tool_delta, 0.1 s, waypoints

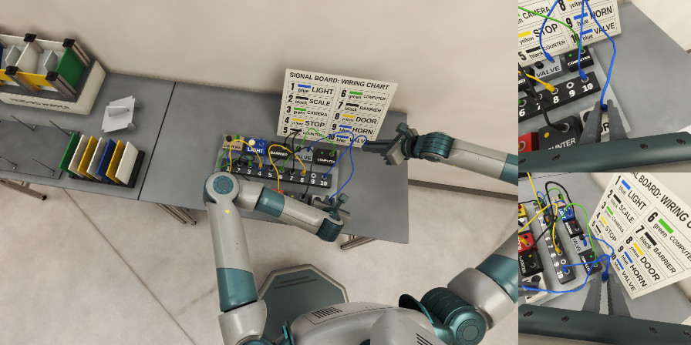R 394 952 456, -41 82 40, 69 0 72, 12. L 270 1080 288, 24 81 54, 91 0 -41, 13. Base. Camera 1157, 0 94 35, 100 0 0

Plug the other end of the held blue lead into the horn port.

R500500500501500500488 L493500510500500500487 B500500500
